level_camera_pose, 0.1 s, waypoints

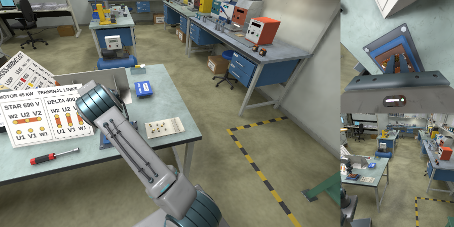R -347 649 606, 0 100 0, 13 0 99, 12. Base. Camera 722, 0 68 73, 100 0 0
R413662402500600500513500599012 B500500500

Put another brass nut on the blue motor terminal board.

R413663402500600500511500599021
